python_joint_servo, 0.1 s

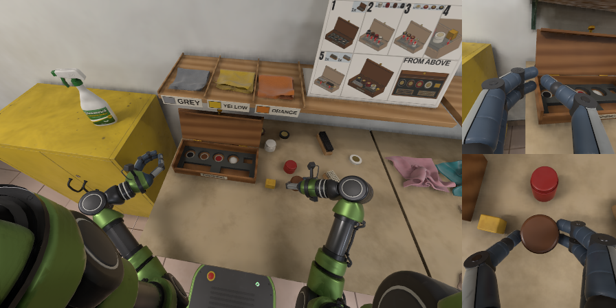R joints 16 -5 128 55 -108 71, 485 -204 870, 55 15 -82, 26 -97 0, 47, tips 0 -31 145, 12 32 147, -12 32 147. L joints 52 -13 123 90 -101 23, 467 348 966, 99 -14 -8, -14 -99 0, 4, tips 0 11 145, 12 -10 146, -12 -10 147. Torso joints 534. Base. Camera 105 11 1531, 59 9 -80, 14 -99 0
right.servo_j([0.277, -0.094, 2.240, 0.951, -1.877, 1.242])
right.gripper.move(0.047)
right.move_thumb(0.000, -0.031, 0.145)
right.move_index(0.012, 0.032, 0.147)
right.move_middle(-0.012, 0.032, 0.147)
left.servo_j([0.916, -0.225, 2.151, 1.574, -1.768, 0.402])
left.gripper.move(0.004)
left.move_thumb(0.000, 0.011, 0.145)
left.move_index(0.012, -0.010, 0.146)
left.move_middle(-0.012, -0.010, 0.147)
torso.move(0.534)
base.move(0.000, 0.000, 0.000)

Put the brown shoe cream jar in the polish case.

right.servo_j([0.249, -0.074, 2.270, 0.957, -1.894, 1.295])
right.gripper.move(0.032)
right.move_thumb(0.000, -0.018, 0.143)
right.move_index(0.012, 0.021, 0.145)
right.move_middle(-0.012, 0.020, 0.145)
left.move_middle(-0.012, -0.010, 0.146)
